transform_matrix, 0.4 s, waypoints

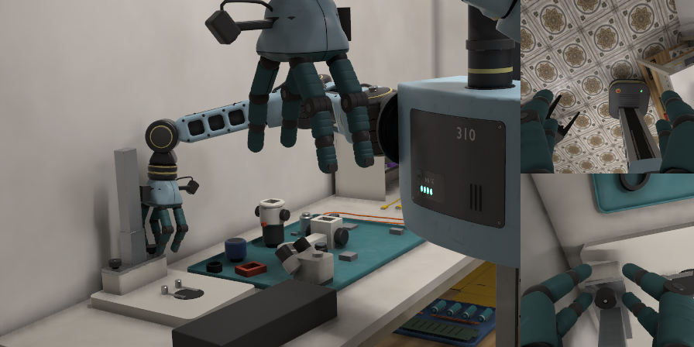R 313 -667 84, 13 4 -99, -28 96 0, 32, tips 18 -24 131, 19 24 131, -19 25 131, -19 -25 131. L 494 237 430, 0 0 -100, 0 -100 0, 112, tips 19 66 131, 19 -66 131, -19 -66 131, -19 66 131. Base. Camera 886 901 567, -45 -87 -20, -88 47 -5
right matrix: -0.952 -0.278 0.128 0.313 -0.275 0.961 0.038 -0.667 -0.134 0.001 -0.991 0.084; gripper: 0.032; thumb: 0.018 -0.024 0.131; index: 0.019 0.024 0.131; middle: -0.019 0.025 0.131; ring: -0.019 -0.025 0.131
left matrix: 1.000 0.000 -0.001 0.494 0.000 -1.000 0.001 0.237 -0.001 -0.001 -1.000 0.430; gripper: 0.112; thumb: 0.019 0.066 0.131; index: 0.019 -0.066 0.131; middle: -0.019 -0.066 0.131; ring: -0.019 0.066 0.131
base: 0.000 0.000 0.000

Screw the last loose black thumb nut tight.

right matrix: -0.732 -0.673 0.104 0.317 -0.667 0.740 0.087 -0.675 -0.135 -0.006 -0.991 0.084; thumb: 0.019 -0.024 0.131; middle: -0.019 0.024 0.131; ring: -0.019 -0.024 0.131
left matrix: 1.000 0.000 -0.003 0.494 0.000 -1.000 0.001 0.237 -0.003 -0.001 -1.000 0.430
